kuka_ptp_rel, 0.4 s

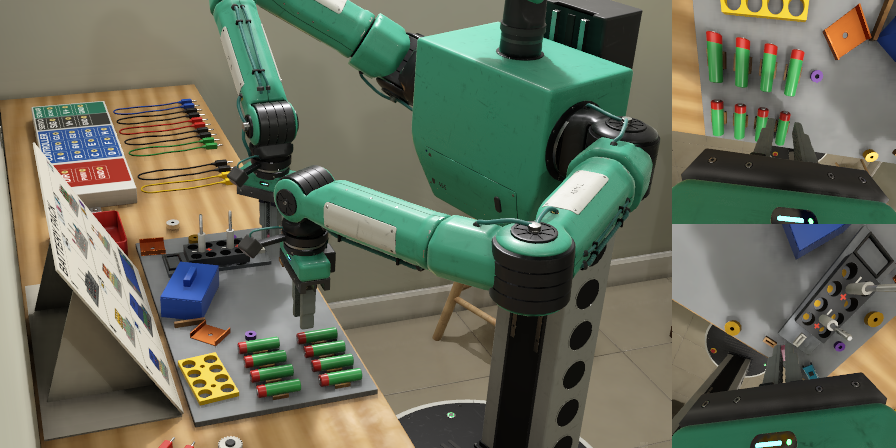R joints -51 142 42 130 101 -56 47, 431 -193 916, 0 0 -100, 49 -87 1, 5. L joints 91 27 -93 106 -90 87 -119, 532 56 914, 0 0 -100, -30 -95 0, 26. Torso joints 579. Camera 1294 1138 1767, -53 -71 -46, -81 59 3

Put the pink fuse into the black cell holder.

R: PTP_REL {A1 -0.98, A2 -2.10, A3 0.06, A4 -0.37, A5 -1.34, A6 -0.70, A7 14.16}
R: GRIP(0.0)
L: PTP_REL {A1 -0.25, A2 0.03, A3 -0.18, A4 0.05, A5 -0.30, A6 -0.24, A7 0.03}
SET_torso({t1 3.3})
